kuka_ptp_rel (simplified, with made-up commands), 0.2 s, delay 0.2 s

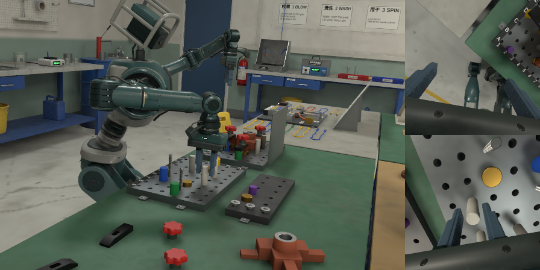R joints 70 110 -71 119 -84 87 -52, 269 -495 67, -1 0 -100, -88 48 0, 32. L joints 111 46 -77 97 -71 115 -123, 424 226 263, 0 0 -100, 0 -100 0, 110. Torso joints 278. Base. Camera 139 -1678 467, 9 97 -24, 99 -8 7

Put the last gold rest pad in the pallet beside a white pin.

R: PTP_REL {A1 0.76, A2 -0.37, A3 3.76, A4 -0.78, A5 1.79, A6 4.17, A7 0.03}
L: PTP_REL {A1 -0.01, A2 -0.06, A3 -0.02, A4 -0.05, A5 -0.02, A6 0.00, A7 -0.01}
